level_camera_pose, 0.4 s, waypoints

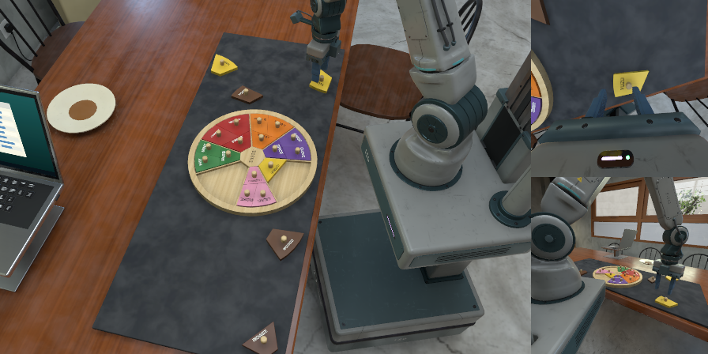R 146 861 955, 0 100 0, 48 0 88, 46. Base. Camera 1661, -1 82 57, 100 1 0
R537715489500600500548500588046 B500500500

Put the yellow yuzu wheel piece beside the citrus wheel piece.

R539719494500600501563500578046
